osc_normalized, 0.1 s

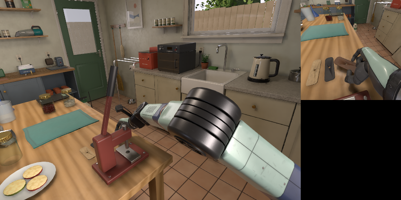R 440 574 24, -16 58 -80, 96 27 0, 19, tips 17 22 107, 17 69 108, 6 44 64, -10 42 57, -22 41 52. Camera -225 372 485, 92 3 -38, 1 -100 -6

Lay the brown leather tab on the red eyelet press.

[-0.002, -0.012, 0.048, -0.001, -0.001, 0.110, 0.67, 0.000, 0.000, 0.000, 0.000, 0.000, 0.000, 0.000, 0.000, 0.000, 0.001, -0.007, 0.007, 0.000, 0.000, 0.000]
